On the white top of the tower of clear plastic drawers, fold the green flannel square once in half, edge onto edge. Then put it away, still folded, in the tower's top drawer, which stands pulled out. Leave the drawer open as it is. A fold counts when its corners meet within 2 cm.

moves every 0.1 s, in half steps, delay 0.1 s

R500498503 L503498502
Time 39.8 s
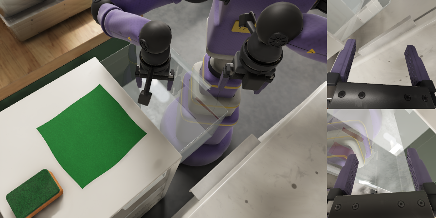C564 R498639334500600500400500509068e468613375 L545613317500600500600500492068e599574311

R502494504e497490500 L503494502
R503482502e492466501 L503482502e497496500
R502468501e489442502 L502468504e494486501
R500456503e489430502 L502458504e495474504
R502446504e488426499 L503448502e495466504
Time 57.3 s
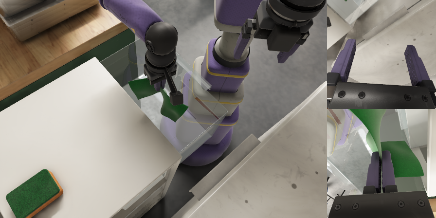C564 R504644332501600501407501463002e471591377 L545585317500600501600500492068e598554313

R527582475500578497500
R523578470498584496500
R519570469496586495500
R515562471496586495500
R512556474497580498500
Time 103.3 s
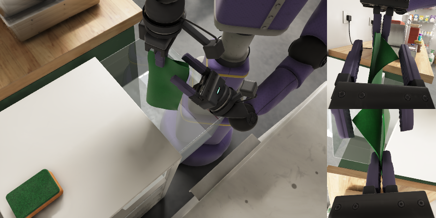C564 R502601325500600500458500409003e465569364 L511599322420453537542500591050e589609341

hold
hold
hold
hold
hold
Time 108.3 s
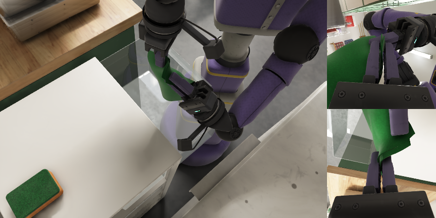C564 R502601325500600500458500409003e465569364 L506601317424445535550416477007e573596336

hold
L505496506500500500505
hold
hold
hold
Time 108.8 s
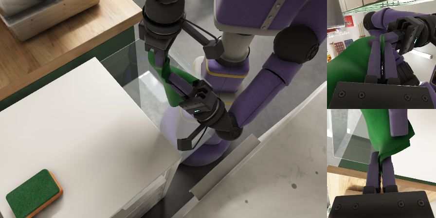C564 R502601325500600500458500409003e465569364 L506601317424445535550417477003e573596336

hold
hold
L506494505498500499497
hold
hold
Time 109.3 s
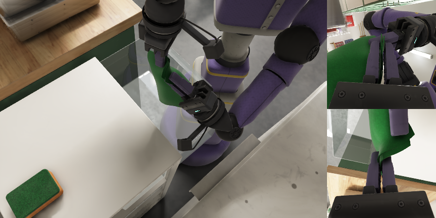C564 R502601325500600500458500409003e465569364 L506601317424445535550416477003e573596336

L505496506500500500505
hold
hold
L506496505500500500497
hold
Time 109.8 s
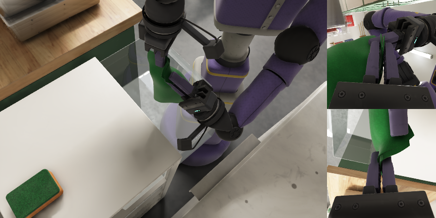C564 R502601325500600500458500409003e465569364 L506601317424445535550416477007e573596336

hold
L504496505500498500504
hold
L506496505
hold
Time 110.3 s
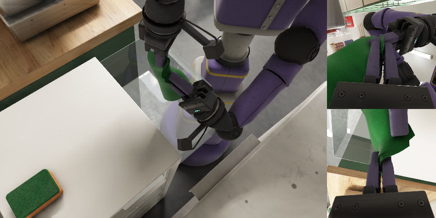C564 R502601325500600500458500409003e465569364 L506601317424445535550416477006e574597336

hold
hold
hold
hold
hold
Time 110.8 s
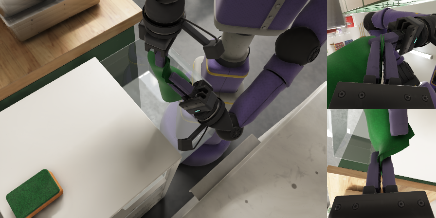C564 R502601325500600500458500409003e465569364 L506601317424445535550416477006e574597336

hold
hold
hold
hold
hold
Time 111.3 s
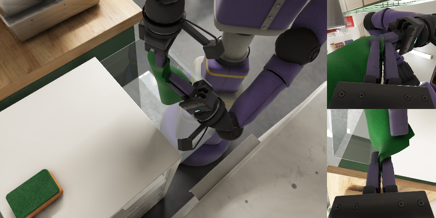C564 R502601325500600500458500409003e465569364 L506601317424445535550416477006e574597336

hold
hold
hold
hold
hold
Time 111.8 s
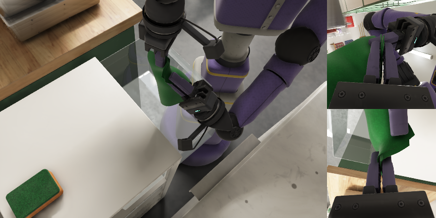C564 R502601325500600500458500409003e465569364 L506601317424445535550416477006e574597336

hold
L505496506496498502513
L508494506481488508500
L511492506463476515525
L514488508446462524500
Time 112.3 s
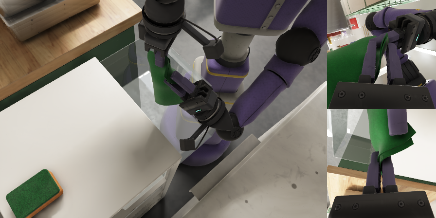C564 R502601325500600500458500409003e465569364 L506601317424446535556417495029e577599336

L514486511432450533514
L515488514425446536500
L515490514425446536512
L517496513424450530500
L521504516423454522506
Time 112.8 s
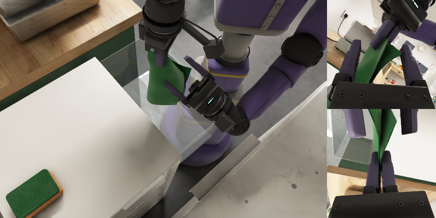C564 R502601325500600500458500409003e465569364 L509599320423447535559461571055e584607341

L526512509427462510500
L524516501438474498500
L516510499464486495500
L506502502488496499500
hold
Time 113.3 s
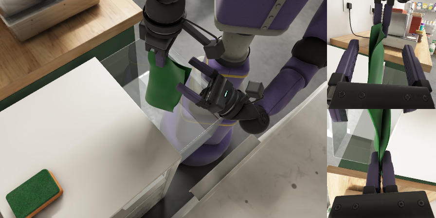C564 R502601325500600500458500409003e465569364 L513602320415463539541500591061e592610342

hold
hold
hold
hold
hold
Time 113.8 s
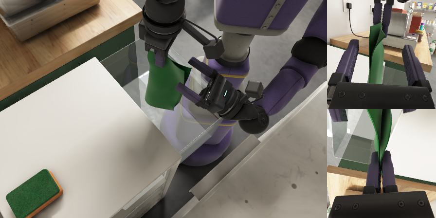C564 R502601325500600500458500409003e465569364 L513602320416463539542500591061e592610342

hold
hold
hold
hold
hold
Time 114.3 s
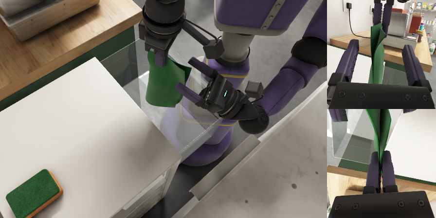C564 R502601325500600500458500409003e465569364 L513602320416463539542500591061e592610342

hold
hold
R504500501 L522508494498500493500
R507502500 L543518483494500485506
R512502501500506500500 L561518476488500476500
